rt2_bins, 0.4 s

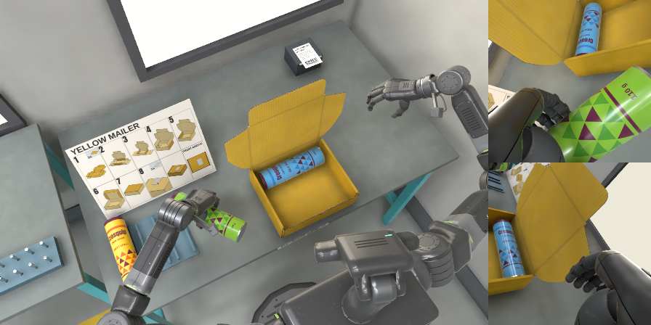R 459 -434 1073, 12 13 -98, 70 70 17, 60, tips 15 9 124, 21 84 125, 4 84 126, -12 85 122, -28 87 109. L 448 179 937, -4 5 -100, -58 81 7, 61, tips 16 -8 125, 20 -83 125, 4 -83 125, -13 -83 121, -27 -80 109. Base. Camera -20 232 2112, 44 -18 -88, -44 -90 -4

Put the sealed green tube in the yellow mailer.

0 128 128 128 128 128 128 96 128 128 128 128 128 128 128 128 128 128 128 128 128 128 128 113 57 130 132 133 186 134 128 128 128 128 128 128 128 128 128 128 128 128 128 128 128 128 128 128
